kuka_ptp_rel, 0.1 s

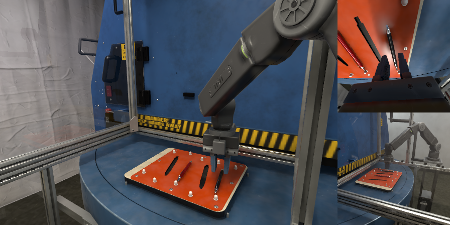R joints 40 50 76 0 54 40, 384 -381 71, 0 0 -100, -98 -18 0, 24. Camera 215 145 345, 54 -82 -20, -84 -55 -2

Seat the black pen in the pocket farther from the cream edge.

PTP_REL {A1 -0.01, A2 0.71, A3 0.00, A4 0.00, A5 -0.71, A6 0.02}
